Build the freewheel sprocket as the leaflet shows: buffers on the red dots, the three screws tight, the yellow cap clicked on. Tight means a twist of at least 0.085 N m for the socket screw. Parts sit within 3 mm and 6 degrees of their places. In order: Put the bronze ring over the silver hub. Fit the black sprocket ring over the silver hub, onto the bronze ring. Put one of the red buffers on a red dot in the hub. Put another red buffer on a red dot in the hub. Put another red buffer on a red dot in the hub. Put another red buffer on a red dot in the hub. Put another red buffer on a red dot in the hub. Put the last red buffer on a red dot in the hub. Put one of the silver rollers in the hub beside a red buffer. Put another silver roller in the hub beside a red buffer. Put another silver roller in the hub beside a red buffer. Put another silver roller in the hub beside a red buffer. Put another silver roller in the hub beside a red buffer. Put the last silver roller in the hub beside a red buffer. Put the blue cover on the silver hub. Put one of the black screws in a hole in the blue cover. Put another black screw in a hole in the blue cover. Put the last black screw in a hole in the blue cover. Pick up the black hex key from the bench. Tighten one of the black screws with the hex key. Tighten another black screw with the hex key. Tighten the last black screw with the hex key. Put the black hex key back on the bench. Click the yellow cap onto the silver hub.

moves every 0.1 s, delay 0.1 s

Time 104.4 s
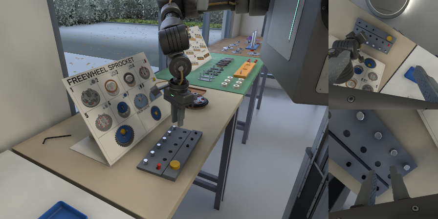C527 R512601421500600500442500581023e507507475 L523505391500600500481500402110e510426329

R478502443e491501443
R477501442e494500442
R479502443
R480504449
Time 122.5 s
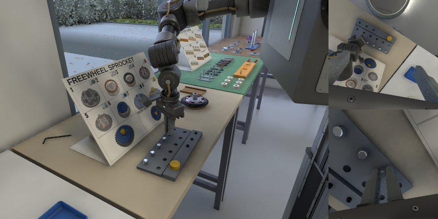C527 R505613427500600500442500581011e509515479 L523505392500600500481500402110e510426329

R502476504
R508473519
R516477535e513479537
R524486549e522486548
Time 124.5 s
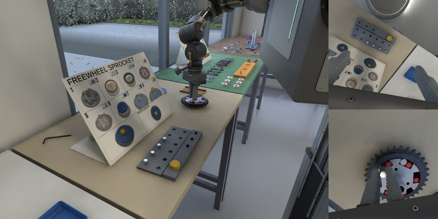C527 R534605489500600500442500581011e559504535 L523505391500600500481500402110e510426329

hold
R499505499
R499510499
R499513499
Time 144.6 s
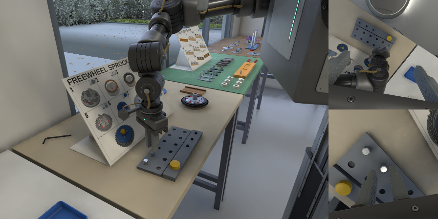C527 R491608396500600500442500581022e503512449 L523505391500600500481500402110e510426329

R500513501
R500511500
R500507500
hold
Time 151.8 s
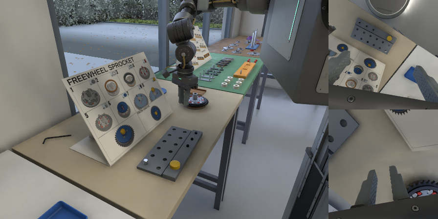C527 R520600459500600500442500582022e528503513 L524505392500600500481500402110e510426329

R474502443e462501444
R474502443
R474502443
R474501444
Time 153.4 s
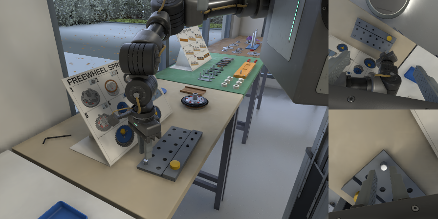C527 R486608385500600500442500582022e504511437 L523505391500600500481500402110e510426329

hold
hold
R500505500
R500510500
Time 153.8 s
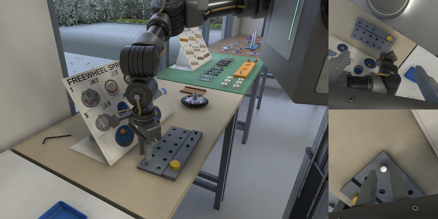C527 R486608386500600500442500581022e504512437 L524505392500600500481500402110e510426329

R500513501
R500511501
R500507500
hold
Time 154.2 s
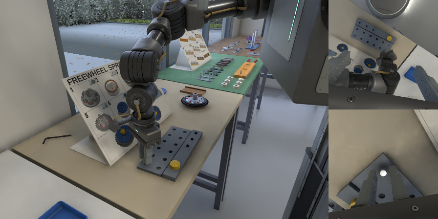C527 R486612386500600500442500582022e504515436 L523505392500600500481500402110e510426329

hold
R500500500500500500477
hold
hold
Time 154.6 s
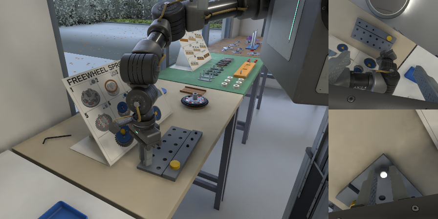C527 R486613385500600500442500581022e505515436 L523505391500600500481500402110e510426329

hold
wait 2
R501497500
R501487501
R502476505
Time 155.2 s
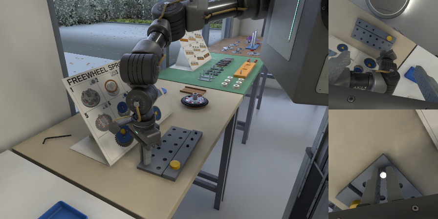C527 R486613385500600500442500581011e505515436 L523505391500600500481500402110e510426329

R507474519e495479525
R514478535e496482541
R519487550e498487552
R521494557
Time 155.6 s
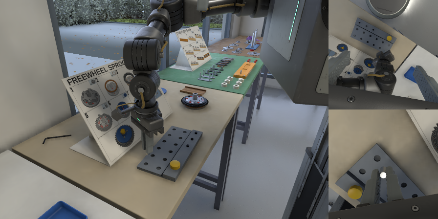C527 R489604392499600500442500581011e503509445 L523505391500600500481500402110e510426329

R523498561
R523498560
R524498559
R523498559e517495556
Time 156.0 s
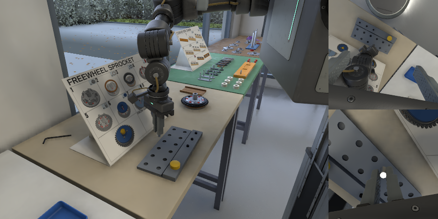C527 R497603414499600499442500582011e505507468 L523505392500600500481500402110e510426329

R523498559e520492554
R523498560
R524498559
R523498559
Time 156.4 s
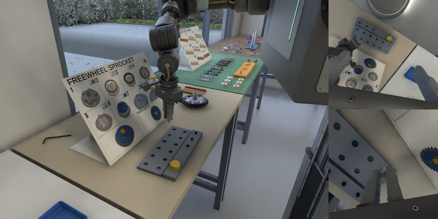C527 R505602436499600500442500581011e512505490 L523505391500600500481500402110e510426329

R523498560
R523498560e543493553
R523498559e546492549
R523498559e550491546
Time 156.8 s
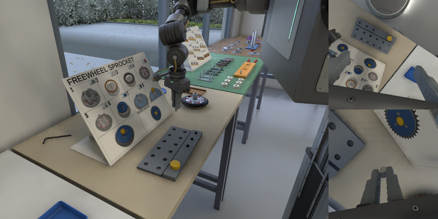C527 R514601459500600500442500581011e527503511 L523505392500600500481500402110e510426329

R523499559
R523498559
R523499559
R523498558
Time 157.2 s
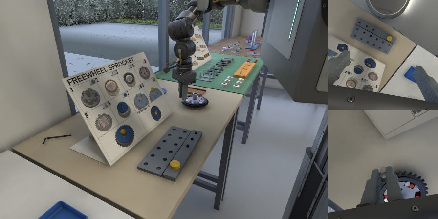C527 R521601479500600499442500581011e547500528 L523505392500600500481500402110e510426329

R521500552
R518504544
R511511529
R505516515
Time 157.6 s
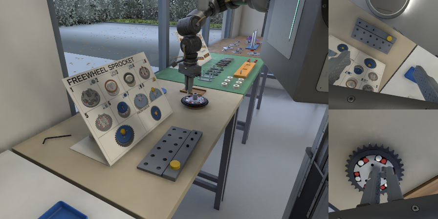C527 R531601502500600499442500581011e568500538 L524505392500600500481500402110e510426329

R501513504
hold
hold
hold
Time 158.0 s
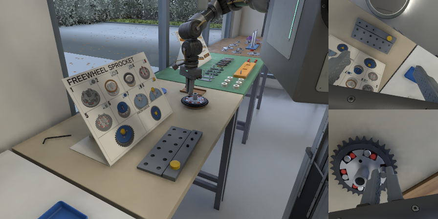C527 R532605506500600500442500581011e571502539 L523505392500600500481500402110e510426329

hold
hold
R499505500
R499510499e494503498
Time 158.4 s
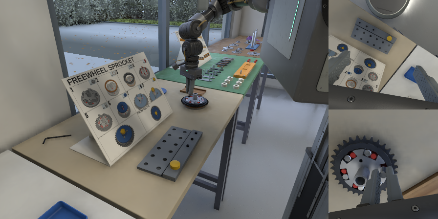C527 R532605506500600500442500581011e571502539 L524505392500600500481500402110e510426329

R499513499e490503496
R499512499e493502498
R500507500e498503499
hold
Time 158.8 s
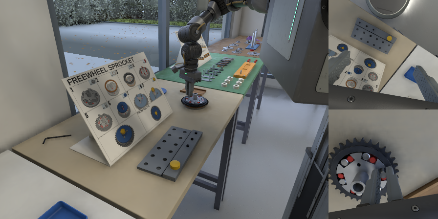C527 R531609506500600500442500581011e568503538 L523505392500600500481500402110e510426329

R500500500
hold
hold
R500499500500500500510
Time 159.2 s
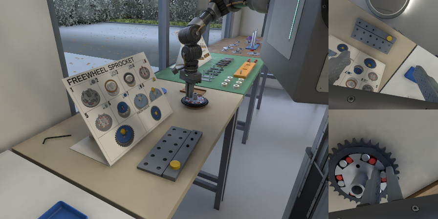C527 R532610506500600500442500581011e568504538 L524505392500600500481500402110e510426329

R500499500500500500506
hold
hold
R500495500
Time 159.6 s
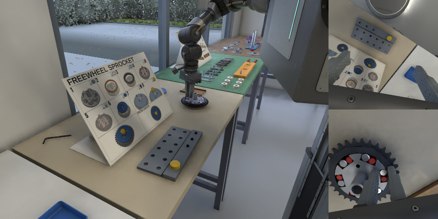C527 R532610506500600500442500581017e569504538 L523505392500600500481500402110e510426329

R500485500
R497474502
R491467507
R481473516500500499532
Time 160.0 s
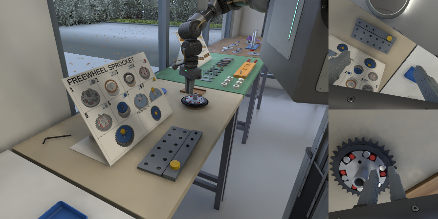C527 R531604506500600500442500582017e570501539 L523505392500600500481500402110e510426329

R469485526
R460497533
R456501536e474495492
R455501537
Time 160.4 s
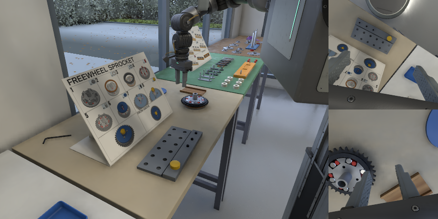C527 R519598516501600499442501581048e568498538 L524505391500600500481500402110e510426329

R456500537
R457500536501500501500
R458500536
R461503533
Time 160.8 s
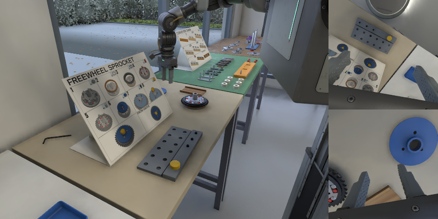C527 R504599528501600499442501581049e556498533 L523505392500600500481500402110e510426329

R465507529
R475512521
R487515511
R496514504
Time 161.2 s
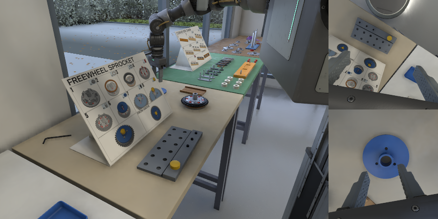C527 R491601539500600499442501581049e543501526 L523505392500600500481500402110e510426329

hold
hold
R500500500
hold
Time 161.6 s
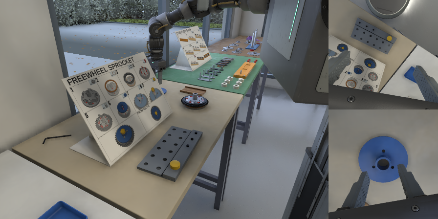C527 R490605541500600500442500581049e541504524 L524505392500600500481500402110e510426329

R500502500
R500509499
R501517500
R501522500
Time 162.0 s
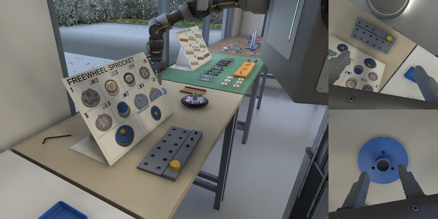C527 R490607540500600500442500581049e541505524 L523505392500600500481500402110e510426329

R500522500
R499519500
R500515500
R500509500
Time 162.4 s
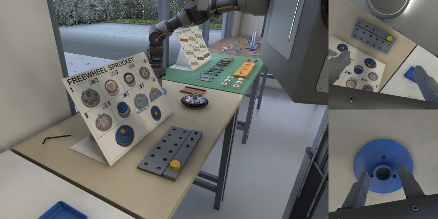C527 R490614541500600500442500581049e539511522 L523505392500600500481500402110e510426329

hold
hold
R501499500500500500460
R501499500500500500460
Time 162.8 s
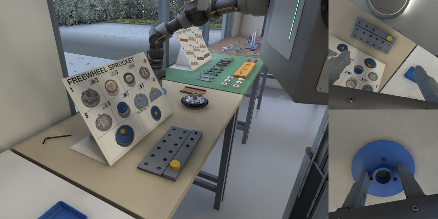C527 R490616541500600500442500581049e539513521 L524505392500600500481500402110e510426329

R500499500500500500460
R500500500500500500467
R500498500
R500488499
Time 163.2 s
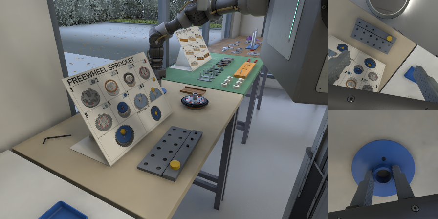C527 R490616541500600500442500581032e539513521 L523505392500600500481500402110e510426329

R502476498e507479509
R511469490500499500500e518470517
R523469479500497500500
R535476468500496500500
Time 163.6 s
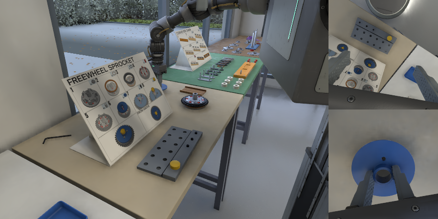C527 R491609540500600500442500581032e542506524 L523505392500600500481500402110e510426329

R542483462500496500500
R546489460499495499500
R546490459499495500500
R546490459499495499500
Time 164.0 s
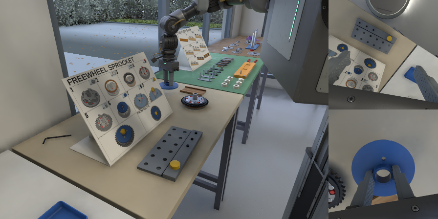C527 R506602527500600501437499578032e557499534 L524505392500600500481500402110e510426329

R545490458500496499500e526494510
R545489458500495499500e522495508
R546490458499495500500e518496506
R543493462499495499500
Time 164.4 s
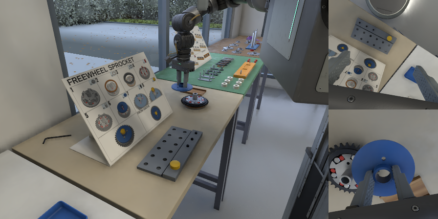C527 R525598509500600501432499573032e567498538 L523505392500600500481500402110e510426329

R537497467499496499500
R525506478
R513513489
R504512497500500500500
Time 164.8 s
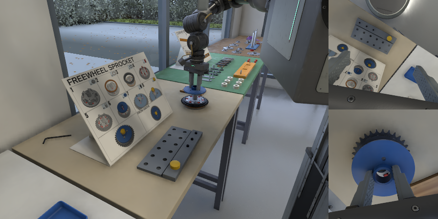C527 R537597499500600500429500570032e571498539 L524505392500600500481500402110e510426329

hold
hold
hold
hold
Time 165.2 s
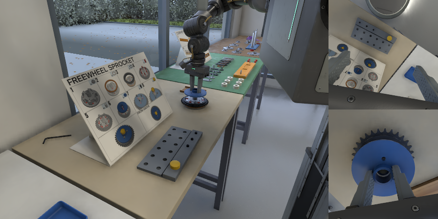C527 R538600498500600500429500570032e571500539 L523505392500600500481500402110e510426329

hold
R499501500
R499502500500501500500
R500504499
R500504499
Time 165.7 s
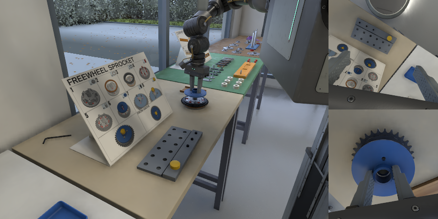C527 R538601498500600500429500570032e571500539 L523505392500600500481500402110e510426329

R500503499
hold
hold
hold
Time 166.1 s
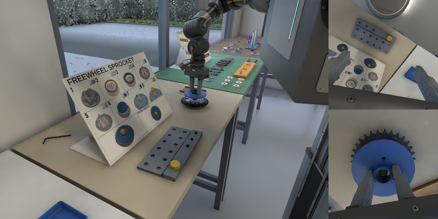C527 R538602498500600500429500571032e570501539 L523505392500600500481500402110e510426329

R500506500
R500513500
R500517500
R500515500
R500509500
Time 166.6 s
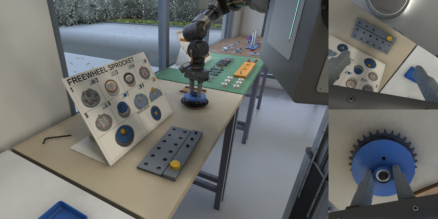C527 R538606498500600500429500571032e569503538 L524505392500600500481500402110e510426329

hold
R500500499
hold
hold
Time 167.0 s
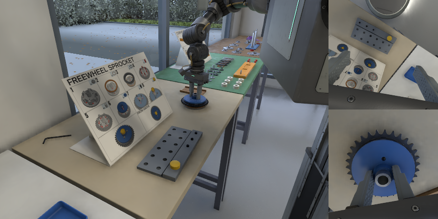C527 R538608498500600500429500571032e569504538 L523505392500600500481500402110e510426329

R500500500500500500512
hold
hold
hold
hold
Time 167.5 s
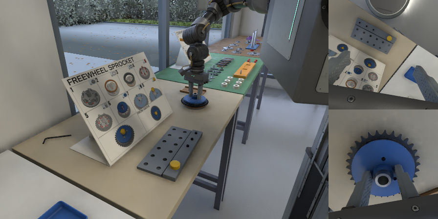C527 R538608498500600500429500571044e569504538 L524505392500600500481500402110e510426329

hold
R500494500
R500482499
R499474492500498500500
R498474480500495500500e485485496
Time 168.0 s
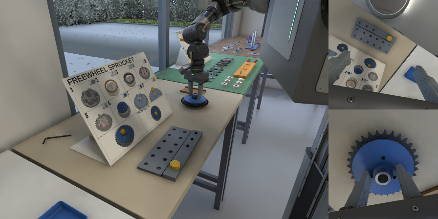C527 R538606498500600500429500571044e569503538 L523505392500600500481500402110e510426329

R496483463500491500476
R494493449500488500500
R493501441500486499500
R493503438500485499500
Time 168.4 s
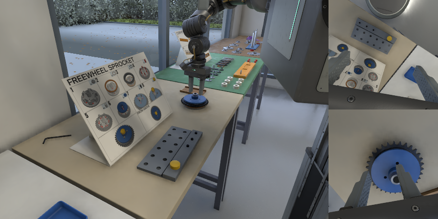C527 R537599486499600500423499563038e559500535 L524505392500600500481500402110e510426329

R493503437500484500500
R494503437500484500500e432510444
R494503438500484500500e437509438
R494503439500485500500e444507433
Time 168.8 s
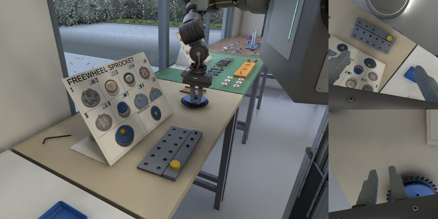C527 R534600463500600500411500546020e532504517 L523505392500600500481500402110e510426329

R493503438500485500500e451508431
R494503439500485500500e459508431
R494505445500486500500e469509439
R496508454499488500500e480510450
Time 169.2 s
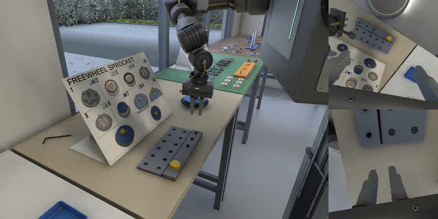C527 R532602440500600501404500528020e513507491 L523505391500600500481500402110e510426329

R497513469499492500500
R499517484
R499516495500499500500
R500509500
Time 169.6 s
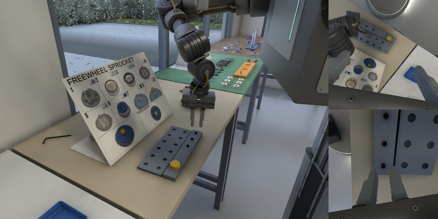C527 R531606426500600500401500516020e508512476 L523505391500600500481500402110e510426329

R500503500
hold
hold
R500506499
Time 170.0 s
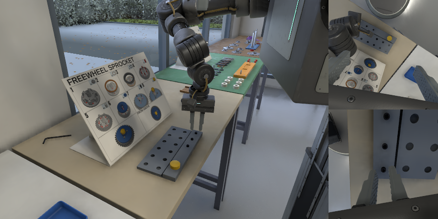C527 R531608426500600500401500516020e508514476 L523505392500600500481500402110e510426329

R500511500
R500515500
R500513500
hold
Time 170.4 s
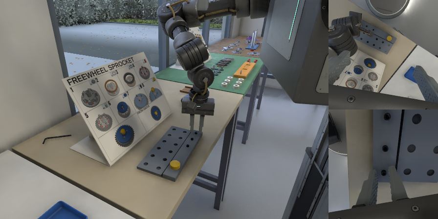C527 R531611426500600500401500516020e509517476 L524505391500600500481500402110e510426329

R500503500
hold
R501500500500500500480
hold
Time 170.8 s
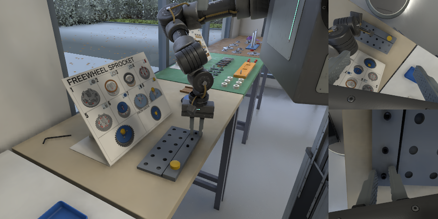C527 R531614426500600501401500516020e509519476 L524505391500600500481500402110e510426329

hold
hold
hold
hold
R500494500
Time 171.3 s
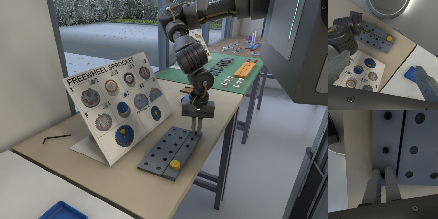C527 R531614426500600500401500516008e509519476 L523505391500600500481500402110e510426329

R500483501
R500476506500502500500
R500475516500506500500
R501481529500511500500
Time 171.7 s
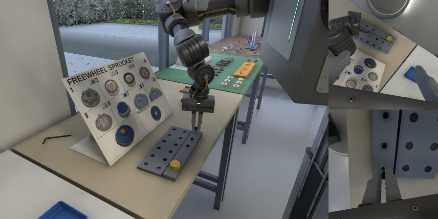C527 R531609426500600500401500517008e508515477 L523505392500600500481500402110e510426329

R501486543500516500500
R501490553500519500500e527484559
R501492557500520500500e534483563
R502493556500520500500
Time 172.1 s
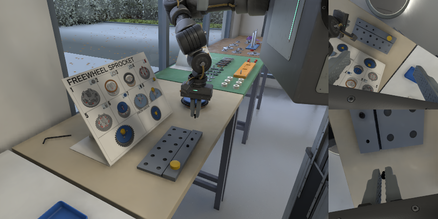C527 R531602443500600500407500538008e514508493 L523505392500600500481500402110e510426329

R502493555500520500500
R502492555500520500500
R502492555500520500500
R502492556500520500500
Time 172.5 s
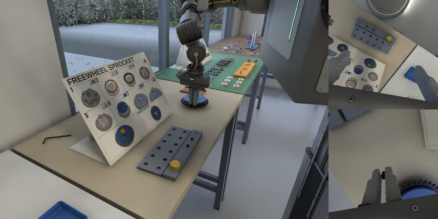C527 R531600462500600500418500558008e531503516 L523505391500600500481500402110e510426329

R501492556500520500500
R501493552501520500500e550488531
R501494547501519500500e544490523
R501501537501515500500e533496515
